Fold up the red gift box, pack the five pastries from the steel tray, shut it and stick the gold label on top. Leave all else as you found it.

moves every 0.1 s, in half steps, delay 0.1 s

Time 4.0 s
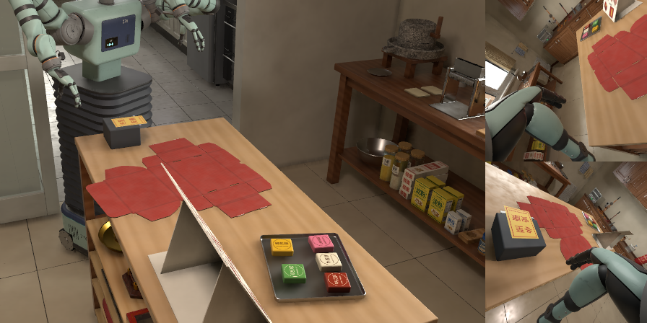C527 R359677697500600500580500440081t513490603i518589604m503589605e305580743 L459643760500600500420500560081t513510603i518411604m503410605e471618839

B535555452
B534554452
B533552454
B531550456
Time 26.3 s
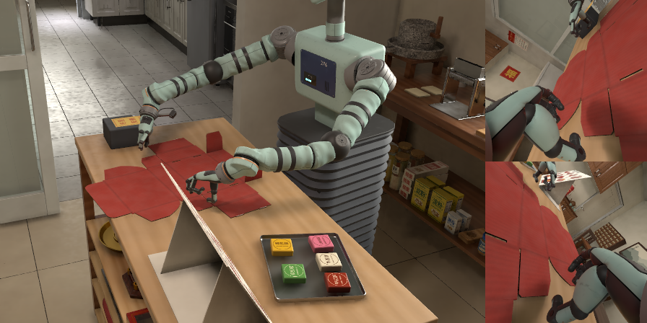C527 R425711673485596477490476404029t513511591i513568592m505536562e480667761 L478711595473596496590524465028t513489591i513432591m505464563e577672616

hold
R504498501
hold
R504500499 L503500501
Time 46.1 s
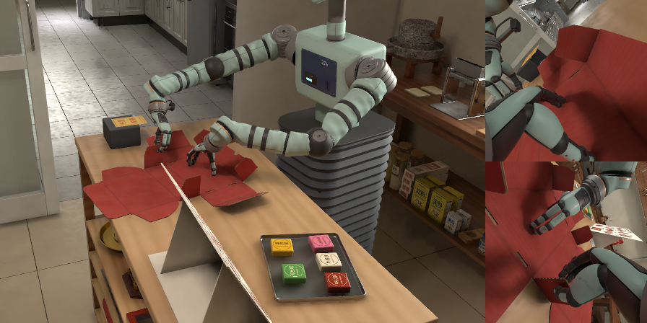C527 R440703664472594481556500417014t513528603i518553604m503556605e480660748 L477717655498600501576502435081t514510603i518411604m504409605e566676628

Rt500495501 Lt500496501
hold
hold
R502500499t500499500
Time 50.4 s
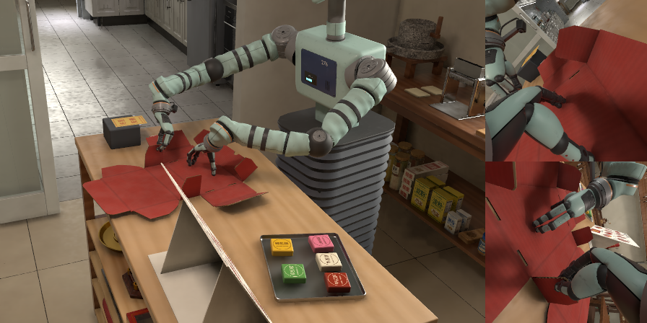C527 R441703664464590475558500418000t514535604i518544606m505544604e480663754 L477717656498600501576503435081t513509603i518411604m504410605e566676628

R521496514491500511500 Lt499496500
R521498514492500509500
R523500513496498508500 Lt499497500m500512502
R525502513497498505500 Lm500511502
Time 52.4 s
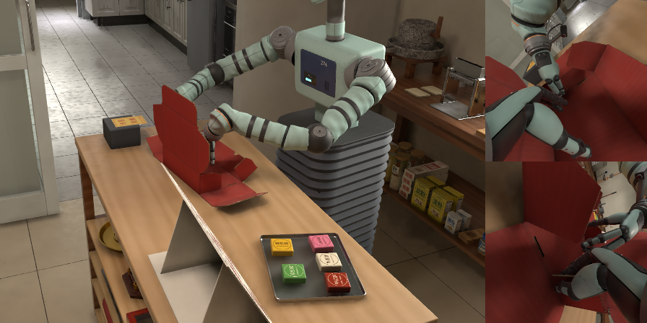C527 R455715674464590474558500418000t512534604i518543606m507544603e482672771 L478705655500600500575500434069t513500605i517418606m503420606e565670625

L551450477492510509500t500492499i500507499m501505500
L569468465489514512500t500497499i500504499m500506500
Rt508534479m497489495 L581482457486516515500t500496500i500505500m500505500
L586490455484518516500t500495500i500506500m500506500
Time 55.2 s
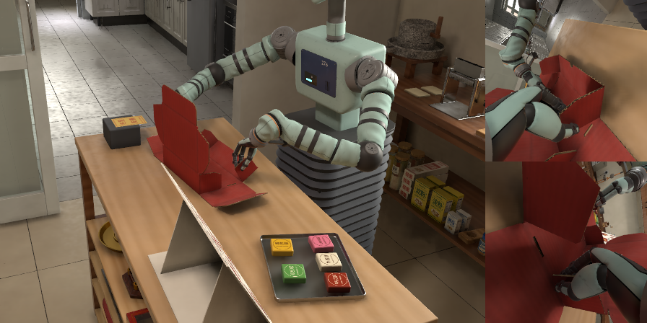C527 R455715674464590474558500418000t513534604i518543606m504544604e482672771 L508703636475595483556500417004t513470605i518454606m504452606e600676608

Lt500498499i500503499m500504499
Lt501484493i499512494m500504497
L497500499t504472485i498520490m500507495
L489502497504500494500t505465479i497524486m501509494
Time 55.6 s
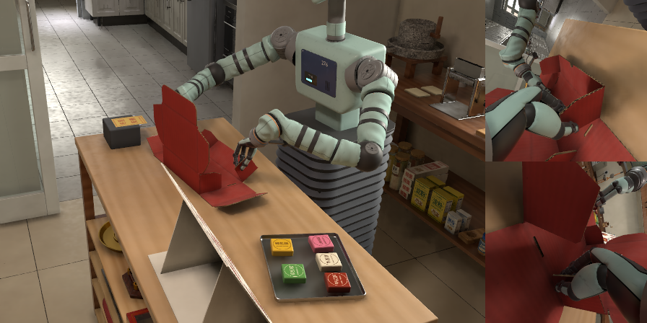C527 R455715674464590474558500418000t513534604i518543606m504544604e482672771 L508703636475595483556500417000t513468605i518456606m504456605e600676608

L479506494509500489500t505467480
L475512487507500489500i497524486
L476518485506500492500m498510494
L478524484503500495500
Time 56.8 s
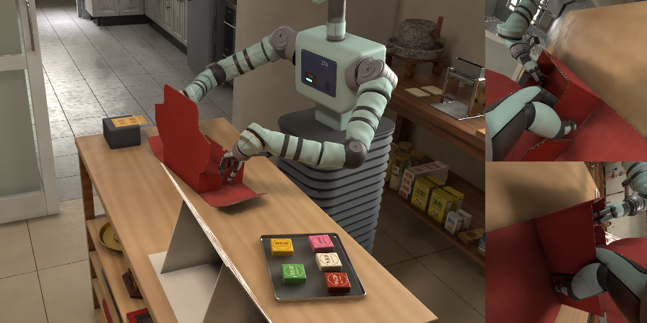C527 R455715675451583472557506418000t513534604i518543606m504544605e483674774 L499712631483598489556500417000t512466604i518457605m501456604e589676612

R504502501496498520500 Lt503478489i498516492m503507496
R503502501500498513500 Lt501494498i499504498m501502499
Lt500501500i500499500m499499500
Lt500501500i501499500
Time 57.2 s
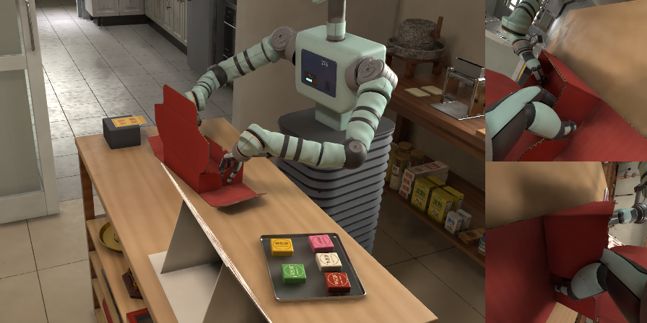C527 R456715675440574470556512418000t514534604i518543606m504544604e484676776 L499713631483598489556500417000t512467604i518457605m502456605e589677613

Lt500501500i501498500m499498500
L503500501t501502500i500498500m499497500
Lt501507500i500492500m500493500
Lt501513500i499487499m500488500
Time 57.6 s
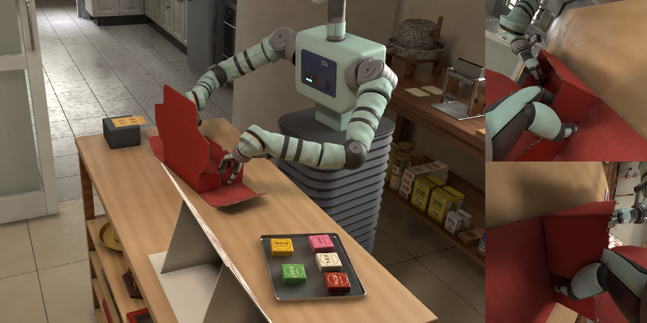C527 R456715674441575470556512418000t514534604i518543606m504544604e484676776 L499714631483598489556500417003t512469604i519454605m500453605e589677613

Lt500510500i500489499m502490500
Li500493500m502494501
Lm502498501
hold
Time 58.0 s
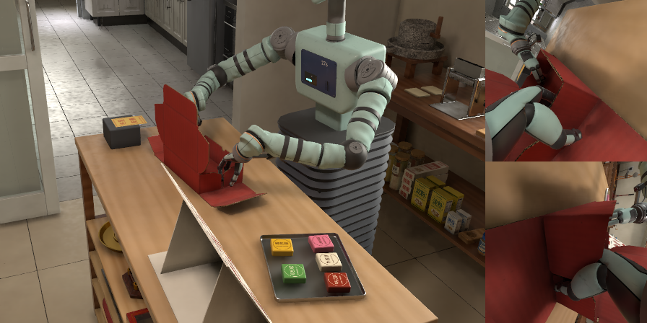C527 R456715674440574470556512418000t514534604i518543606m504544604e484676776 L499714631483598488556500417025t512480604i518442605m502442605e589677613

L503484501501498502500t500501500i500499500m501499500
L503448501500492506500
L503418501499486511500t500502500i499498500m501498500
L505408496502484512500
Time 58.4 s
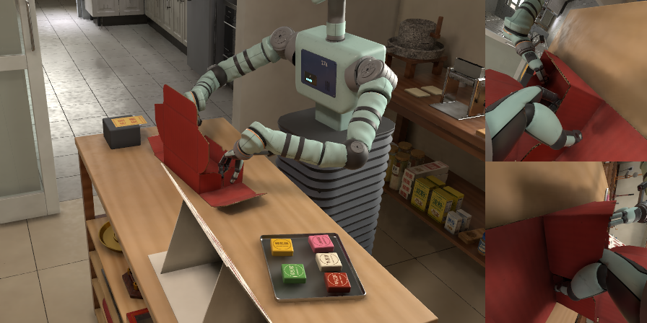C527 R456715674440575470556512418000t514534604i518543606m504544604e484676776 L499708631481597488558501419027t512481604i518440605m503441605e590676611

L510416484507484515500t500502500i500498500m500498500
L519448462516486516500e539504490
Rt506534479m500493496 L528478443523490518500t500502500m500498500
L531492433525490519500i500499500
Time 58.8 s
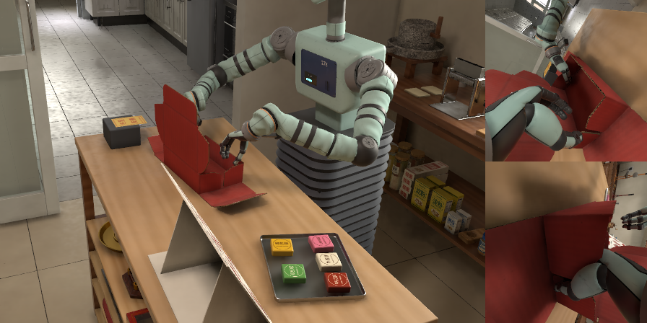C527 R456715675440574470556512418000t514534604i518543606m504544604e484676776 L501692626472596491567512427031t512483604i518438605m503439605e597672607

L532498431525490519500t501502500i500498500m500498500
Rm501494497 L532502431525492519500
L533508433525490517500
L535522438525490517500m500499500
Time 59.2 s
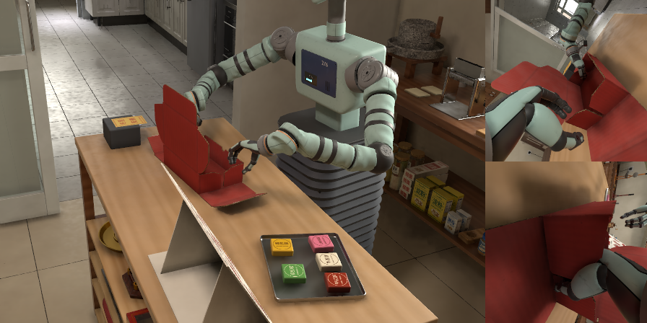C527 R456715674440574470556512418000t514534604i518543606m503544604e484676776 L507691611458591507568536436035t513484604i518437605m504437605e608677607

L537542446523490518500
L535564459518490515500
L529568474512492511500
L515540489506494504500
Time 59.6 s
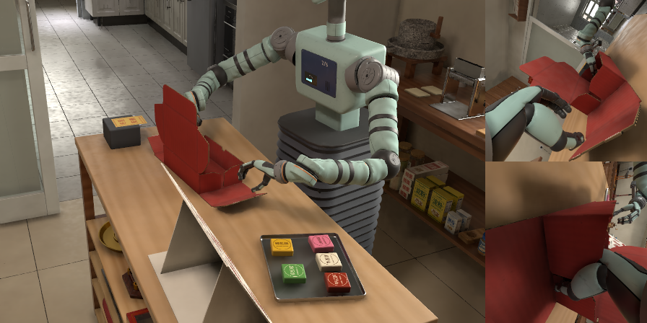C527 R456715674440574470556512418000t514534604i518543606m503544605e484676776 L515700600446582518566555449036t513485604i518436605m503436605e615685613

hold
L501498502
hold
hold
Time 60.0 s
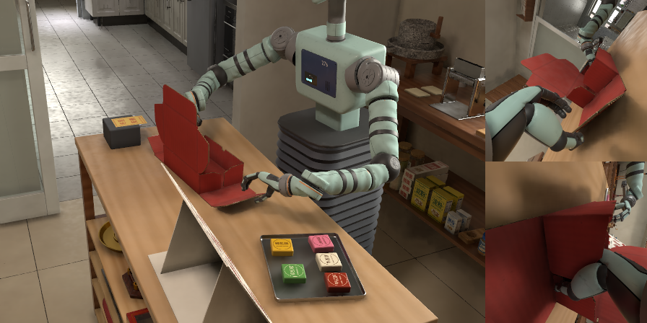C527 R456715674440574470556512418000t514534604i518543606m503544605e484676776 L517706598444581519567558452036t513485604i518436605m503436605e616688615

hold
L499496503
hold
L499496503
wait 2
R499508504t505533480m500493496 L490510509500502500500t500499500i500501500m500502500
R499510504 L480522515t500496500i500502500
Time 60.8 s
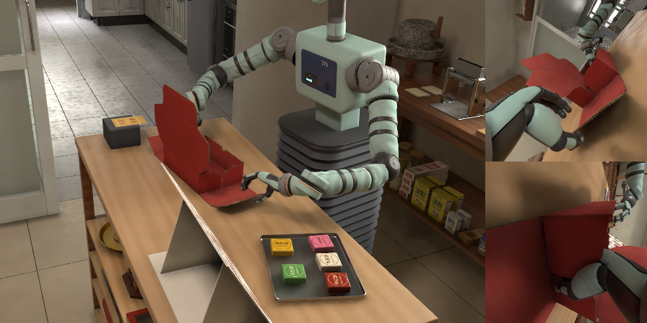C527 R456715674440574470556512418000t514534604i518543606m503544605e484676776 L516706598444581519567557452036t513485604i518436605m503436605e616688615

L476524516500502500500t501485497i499510498m500506498
Rm501494497 L480522515t500497500i500504500m500504500
L489512510t500491498i500507499m500505499
Lt499504502i500498501m500500501
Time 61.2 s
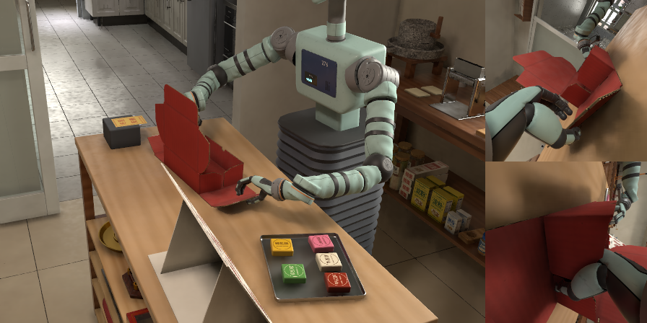C527 R456715674441575470556512418000t514534604i518543606m502543604e484676776 L512711601444581520566558451021t514476603i517443604m504441604e611690617

R499508503 Lt500493499i500505499m500502499
L501496502t500503502i500500501m500502501
Lt500498501i500503501m500504501
Lt500499501i500502501m500504501
Lt500496500i500505500m500506500
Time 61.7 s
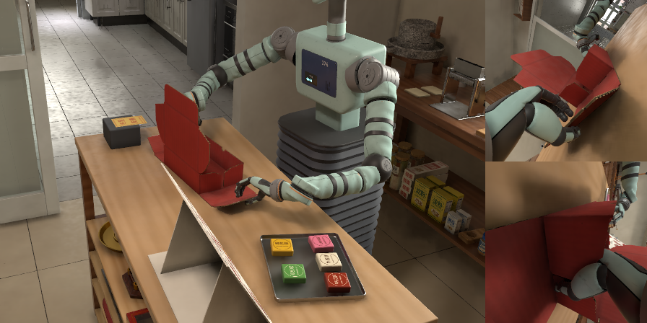C527 R456715674441575470556512418000t514534604i518543606m503543604e484676776 L511712601444581520566557451019t513476604i518445605m504444605e611690617

Lt500495500i500506500m500506500
Lt500495500i500506500m500506500
Lt500495500i500506500m500506500
Lt499500500i500506500m500506500
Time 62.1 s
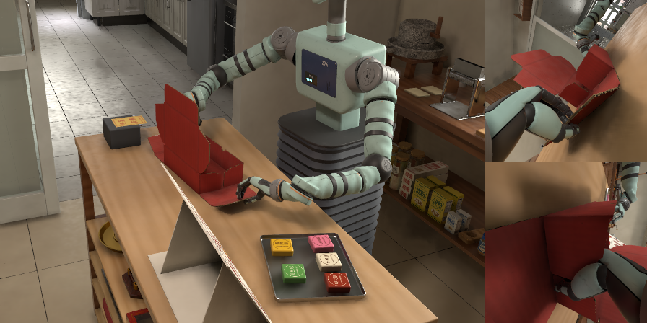C527 R456715674441575470556512418000t514534604i518543606m503543604e484676776 L511712601444581520566557451007t513471605i518451606m504451606e611690617

Lt500494498i500506498m500504498
Lt502479491i499512494m500508495
L499496503497500499500t504467483i498519489m501511493
L494484508489500487500t505467481i498521488m501514492
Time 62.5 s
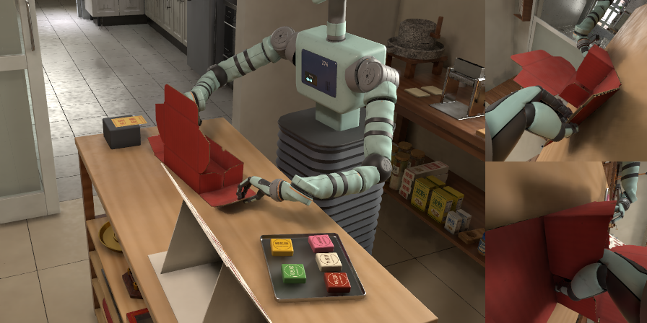C527 R456715675441575470556512418000t514534604i518543606m503543604e484676776 L511712601444580520566558451002t513468604i518455605m503452606e610691617

L490472514483500474500t505469482i498521488m501515492
L487466519480500471500
L486464521477500469500
L484462522477500469500t508469481i498518489
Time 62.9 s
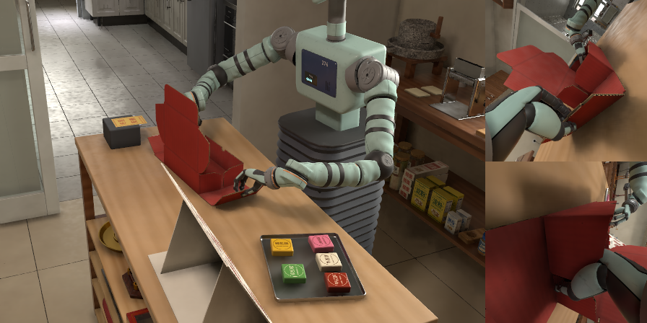C527 R456715675441575470556512418000t514534604i518543606m503543604e484676776 L509707604456589511573542445000t511466604i518458604m501452606e610684612

L482460523480498471500
L481460525481498473500i498516491
L480460530481498475500
L480460530486498482500
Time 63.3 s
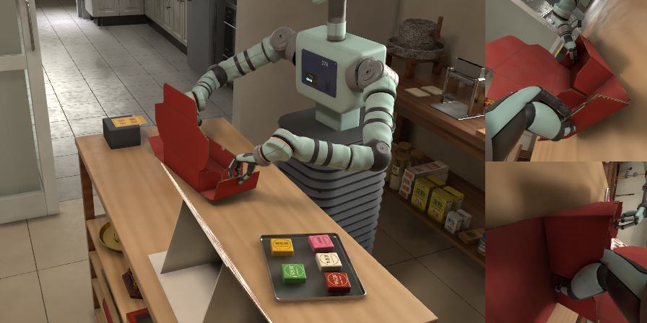C527 R456715674441575470556512418000t514534604i518543606m503543604e484676776 L506700609476597496579517441000t510467604i518459603m500452606e604673606

L480462530491500486500m504516491
Rt504533480i497474484 L479464532494500487500
L478468535492500490500
L476472537492500490500t509470482i498517490
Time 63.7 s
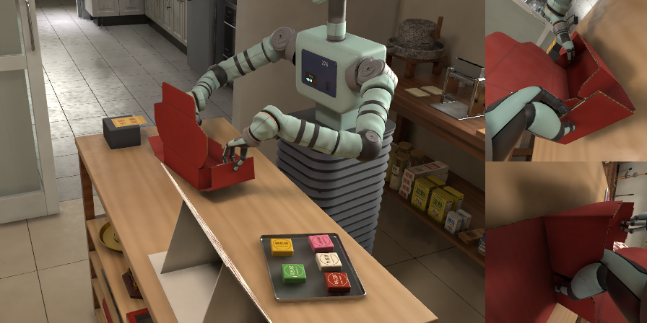C527 R456715674441575470556512418000t514534604i518543606m503543604e484676776 L502692615488598487580501440000t510465603i518459604m502452606e595665604

L476476535495498491500t507477488i498513493m501512494
L484484522496498495500t502492497i499505498m500504498
Lt500501500i501500500m500499500
L501498502t500501500i501499500m500499500
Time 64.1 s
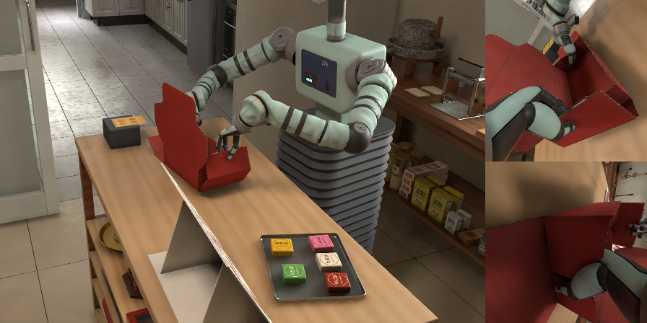C527 R456715675441575470556512418000t514534604i518543606m503543604e484676776 L498688621495598482580494441000t510466603i518458604m503452606e587660605

Lt501501500i501498500m500498500
Lt501501500i500498500m500498500
Lt501505500i500493500m500495500
Lt502512500i500487500m500491499
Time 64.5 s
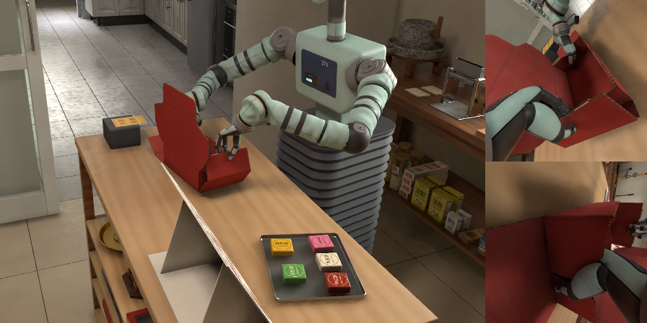C527 R456715674441575470556512418000t514534604i518543606m503543604e484676776 L498688621495598482580494441003t510469603i519456604m503449606e587660605

Lt503513501i500488501
Lt504511500i499492501m501496500
Lt503507500i499496501
Lt503503500
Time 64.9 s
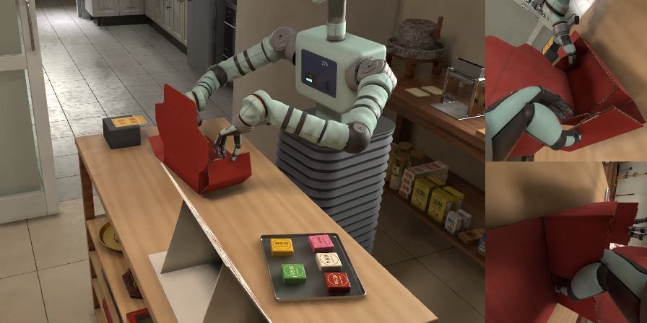C527 R456715674441575470556512418000t513534604i518543606m503543604e484676776 L498688621495598482580494441028t512483604i518443605m503441605e587660605

L502496499503500501500t502503500i500496500m500497500
L515492480511494507500
L527490462517486513500t501502500i500496500m500496500
Rt503533480 L536492455523484518500t500502500i500496500m500497500
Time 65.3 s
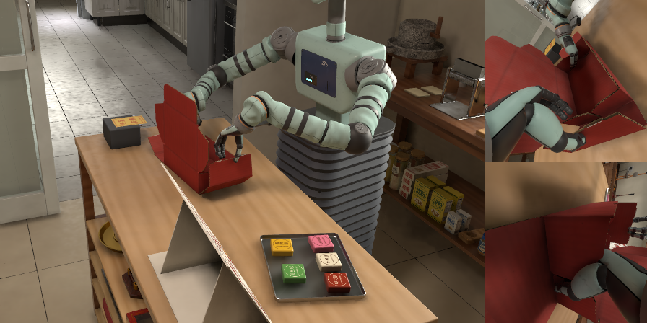C527 R456715675441575470556512418000t513534604i518543606m503543604e484676776 L499687619493599486582498442036t514488604i518439605m503439606e590661604

L540496455523484518500t500502500i500496500m500496500
L543502459523482518500t499500500i500497500
L547508464523482518500i500497500m500497500
L550512467523484518500t498500501i500497500m500497500e569538511
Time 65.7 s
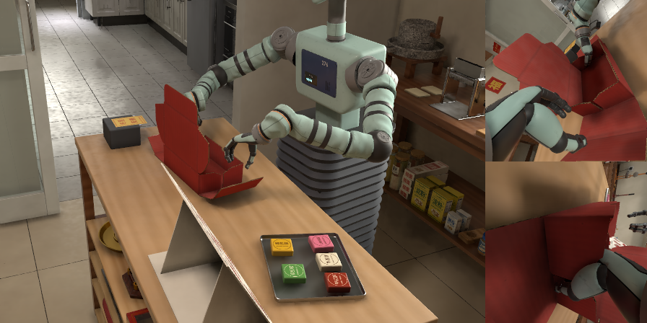C527 R456715674441575470556512418000t513534604i518543606m503543604e484676776 L507687610480598501587518455042t514489604i518435605m503435606e605666602

L550516467523484518500i500497500m500497500e567540518
L550520467523482518500t499502500i500497500m500497500e564538521
L550528465522484516500e559540525
L541552466514490510500
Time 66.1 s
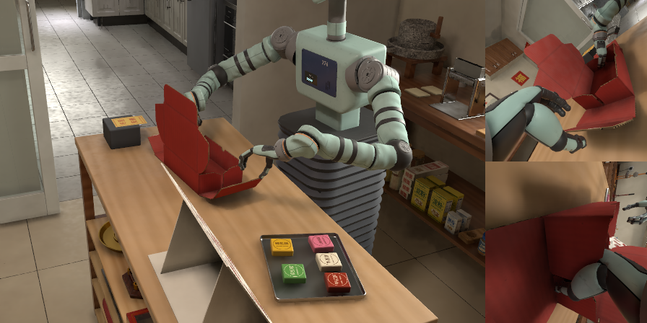C527 R456715674441575470556512418000t513534604i518543605m503543604e484676776 L518690602465593514588538471046t513490605i518431605m503431606e621674606

L530568469506494504500
L515546482
L503514497
hold
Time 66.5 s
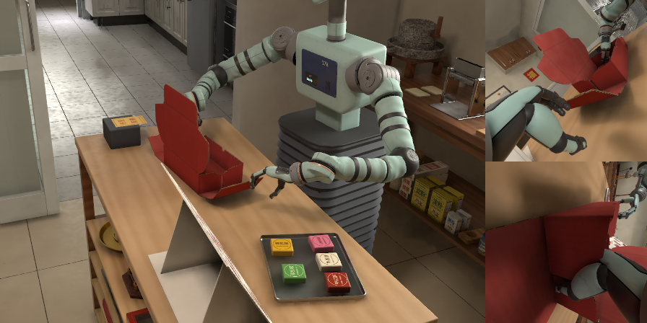C527 R456715674441575470556512418000t513534604i518543605m503543604e484676776 L525701596459589519587544479048t512491604i518430605m503430606e627681611

L499498504500500500500
hold
L497500505
L490518514502500499500
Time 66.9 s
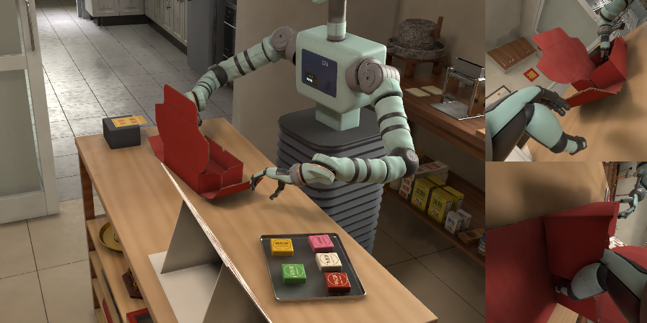C527 R456715674441575470556512418000t513534604i518543605m503543604e484676776 L525702596459589519587544479048t512491604i518430605m503430606e627682611

L480536528t500502500i500498500m500498500
L471530539501500504500
L465512549498504507500i500498500m500498500
L464490550495506510500t500504500i500496500m500496500
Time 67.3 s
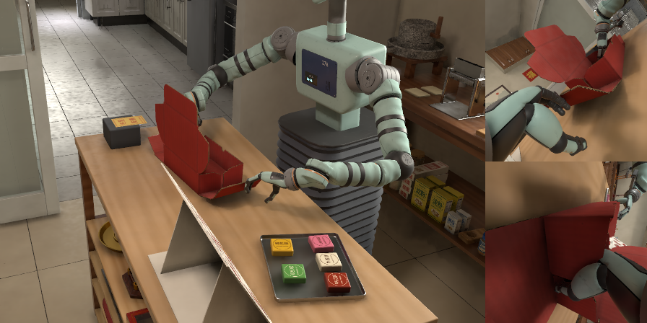C527 R456715674441575470556512418000t513534604i518543605m503543604e484676776 L520708601458589520587545480050t512492604i518429605m503429606e625686614

L462472546493510511500t500502500i500497500m500498500
L462462540490516508500t500504500i500495500m500496500
L461456536489522506500i500495500
L457460537491526505500i500494500
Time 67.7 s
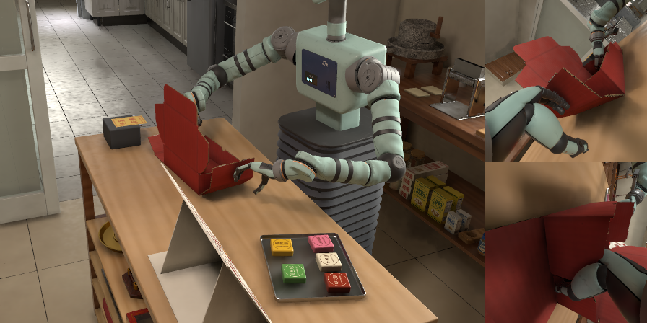C527 R456715674441575470556512418000t513534604i518543605m503543604e484676776 L512703611454587519581550470056t512495604i518427606m503426606e619687614

L454468540490526508500i500495499
L455482544490524508500
L459494549489522506500t500497500i500499499m500503500
L463506548489518506500t500498500i500501500m500501500
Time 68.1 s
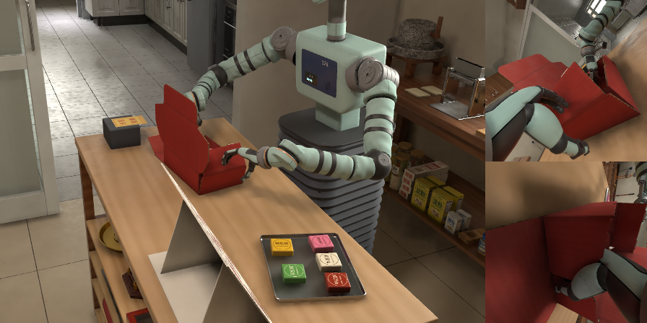C527 R456715674441575470556512418000t513534604i518543605m503543604e484676776 L502697619454586521571550451061t512497604i517423605m503424606e607685613

L467512542488514508500t501490500i500507501m500503500
L474514531487512506500t501477498i500516500m500508499
L483516518485508501500t502473496i500518499m500510499
L489520510478508497500t503467490i500524495m500515497
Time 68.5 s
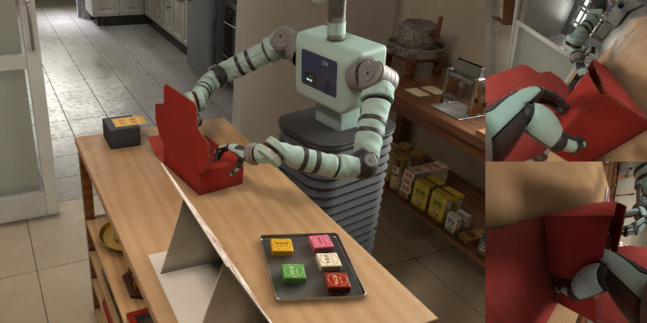C527 R456715674441575470556512418000t513534604i518543605m503543604e484676776 L495699628452585519562549439045t513487604i517429606m503428605e599687617

L492520509472508492500t499509501i501501500m500503500
L491522511469508489500t500516502
L491526511467508490500t500521503i501494501
L496528506468506492500t500514501i501497501
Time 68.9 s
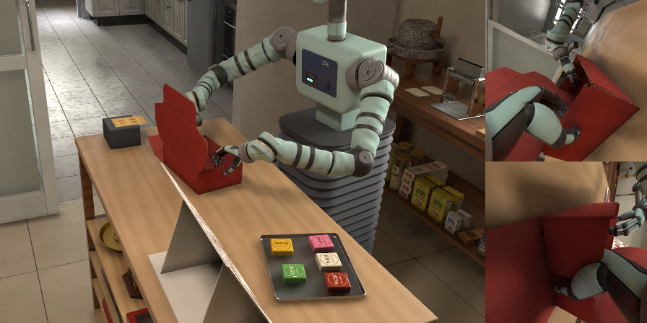C527 R456715675441575470556512418000t513534604i518543606m503543604e484676776 L493704630457590505560533427031t513480604i518436605m503437604e595684616

L499530503468506492500t500502500
L499530503467508494500t500496500i500501500
L498528501469510495500i500500499m500499501
L501516497480506498500t500494500
